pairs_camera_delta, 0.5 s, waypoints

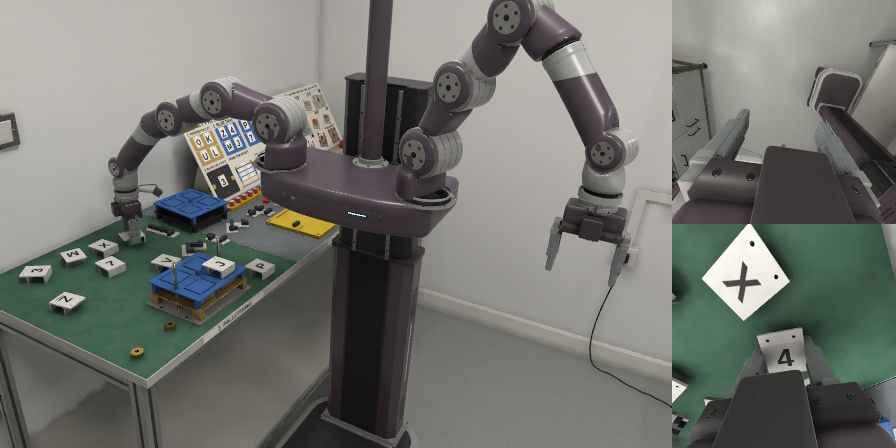R -615 36 1723, -4 90 42, -58 -36 73, 52. L 437 81 1017, -4 90 43, -88 -24 42, 94. Base. Camera 817, 4 -90 -43

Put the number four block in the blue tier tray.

R: position x=+7 y=-41 z=-27 rotation rx=+0.0 ry=+0.2 rz=+0.1 grip=-10 | L: position x=+0 y=+0 z=+0 rotation rx=+0.0 ry=+0.0 rz=+0.0 | base forward=+0 left=+0 turn_left=+0.0
